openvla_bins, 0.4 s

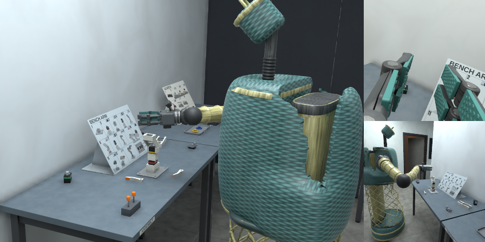R -180 -12 1837, -100 4 5, 3 -25 97, 42. Base. Camera 764, 3 -97 -25

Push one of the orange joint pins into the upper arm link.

109 131 87 132 109 71 87 128 128 128
